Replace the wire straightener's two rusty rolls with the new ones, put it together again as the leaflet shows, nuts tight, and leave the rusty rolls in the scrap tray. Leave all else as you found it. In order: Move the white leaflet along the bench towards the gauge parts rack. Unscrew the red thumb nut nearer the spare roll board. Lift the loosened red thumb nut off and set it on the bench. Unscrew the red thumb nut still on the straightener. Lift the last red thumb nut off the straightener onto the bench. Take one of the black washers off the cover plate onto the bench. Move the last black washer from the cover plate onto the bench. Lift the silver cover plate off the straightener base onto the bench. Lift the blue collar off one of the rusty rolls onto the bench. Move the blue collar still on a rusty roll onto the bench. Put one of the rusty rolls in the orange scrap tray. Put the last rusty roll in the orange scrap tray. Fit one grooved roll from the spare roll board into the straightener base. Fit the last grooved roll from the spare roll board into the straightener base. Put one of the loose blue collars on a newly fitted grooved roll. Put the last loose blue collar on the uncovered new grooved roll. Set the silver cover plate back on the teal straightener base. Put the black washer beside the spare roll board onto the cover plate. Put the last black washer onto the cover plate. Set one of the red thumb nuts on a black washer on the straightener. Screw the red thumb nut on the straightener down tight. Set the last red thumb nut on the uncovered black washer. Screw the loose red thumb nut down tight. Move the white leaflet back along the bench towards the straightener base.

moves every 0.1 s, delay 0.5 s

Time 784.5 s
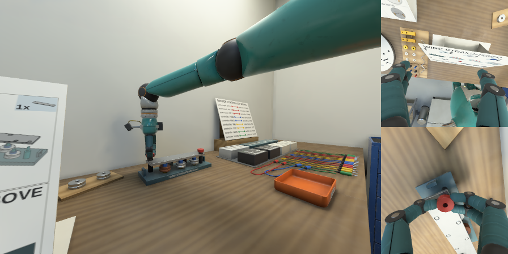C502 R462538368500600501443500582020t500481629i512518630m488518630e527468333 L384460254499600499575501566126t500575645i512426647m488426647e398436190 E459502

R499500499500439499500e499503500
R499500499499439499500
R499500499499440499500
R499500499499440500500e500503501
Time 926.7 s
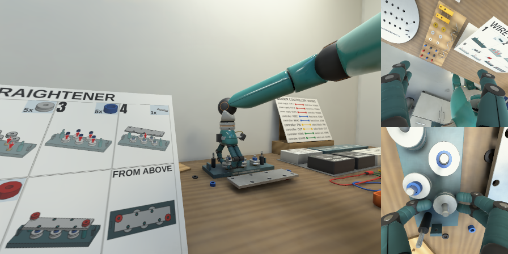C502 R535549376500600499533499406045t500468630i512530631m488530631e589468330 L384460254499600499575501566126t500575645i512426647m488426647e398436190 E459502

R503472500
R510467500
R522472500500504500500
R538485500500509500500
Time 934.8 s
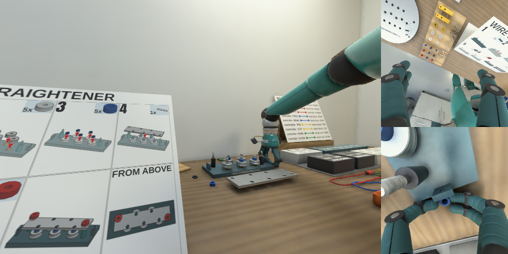C502 R590555397500600500501500600019t500481628i512517630m488517630e596472327 L384460254499600499575501566126t500575645i512426647m488426647e398436190 E459502

R497501501t500504500i500495500m500495500
Rt500498500i500500501m500495500
Ri500501500m500495500
Rm500495501
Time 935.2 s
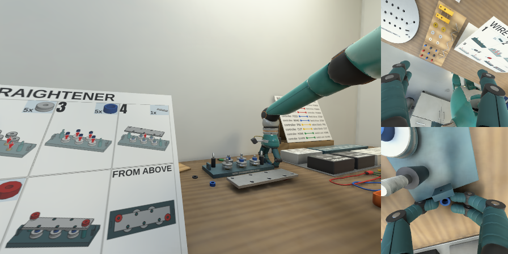C502 R590555397500600500501500600015t500484630i512516630m488516630e596472327 L384460254499600499575501566126t500575645i512426647m488426647e398436190 E459502

Ri500501500m500495500
Rm500495500
Rt500502499i500499499m500500499
Rt500505499i500496499m500499499
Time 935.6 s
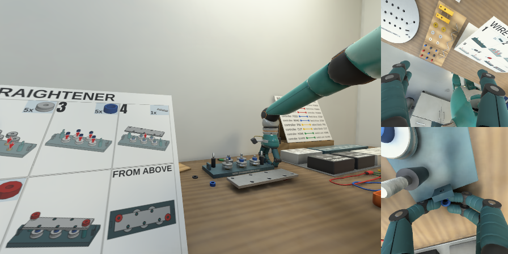C502 R590555397500600500501500600010t500485629i512514631m488511630e596472327 L384460254499600499575501566126t500575645i512426647m488426647e398436190 E459502

Rt500506497i500495498m500498498
Rt500505498
Ri500494498
R498499500
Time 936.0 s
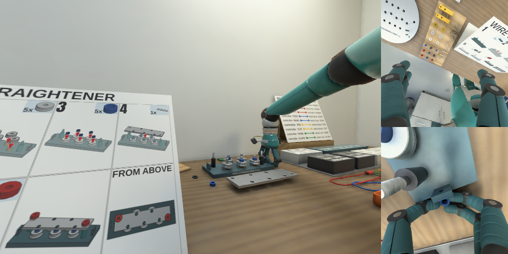C502 R590555397500600500501500600008t500485629i512514630m488506630e596472327 L384460254499600499575501566126t500575645i512426647m488426647e398436190 E459502

R498492500t500505498m500499500
R498481500
R497464500
R494454500t500503499i500494498m500500501
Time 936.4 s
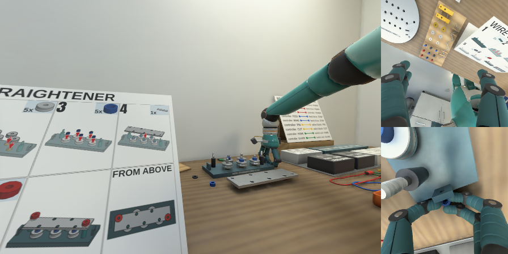C502 R590555397500600500501500600006t500486629i512514630m488504629e596472327 L384460254499600499575501566126t500575645i512426647m488426647e398436190 E459502

R482457498t500502499i500495498m500501501
R467469496500499500500
R454484495500498500500t500503498i500495498
R448495494500497500500t500502499
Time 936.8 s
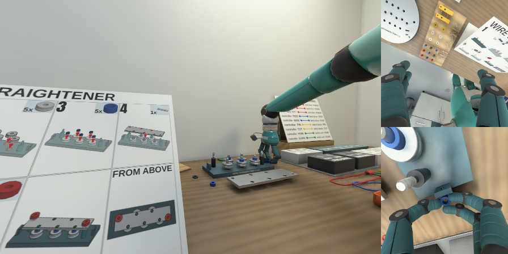C502 R589547397500600500501500600005t500487629i512514631m488503629e597468325 L384460254499600499575501566126t500575645i512426647m488426647e398436190 E459502

R451502494500497500500m500501500
R461504495499498500500e487499508
R476508497
R489511499
